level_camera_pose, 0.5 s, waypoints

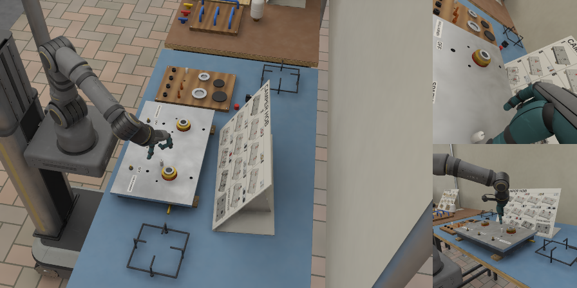R -144 1116 931, 0 100 0, 81 0 58, 46, tips 13 -2 105, 13 77 106, 5 36 63. Base. Camera 1229, 2 76 65, 100 -3 0
R464779483500600500581500558046t500500500i500500500m500500500 B500500500

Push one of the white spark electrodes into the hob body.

R464787482499600500582500558025t500516500i500485500m500500501
